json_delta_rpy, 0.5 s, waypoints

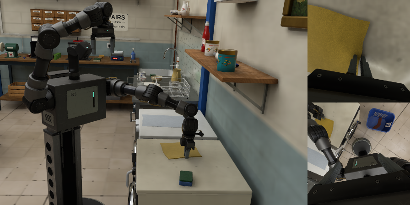R 316 8 612, 0 0 -100, 0 -100 0, 110. L 656 351 15, -11 8 -99, 79 -59 -13, 12. Camera 1528 -955 806, -63 72 -29, 74 67 4

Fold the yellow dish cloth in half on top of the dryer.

{"right": {"position": {"x": 0.2, "y": 0.9, "z": 0.1}}, "left": {"position": {"x": -7.9, "y": 5.5, "z": -4.0}, "rotation": {"roll": 0.1, "pitch": 0.4, "yaw": 0.0}, "grip": 0.04}}
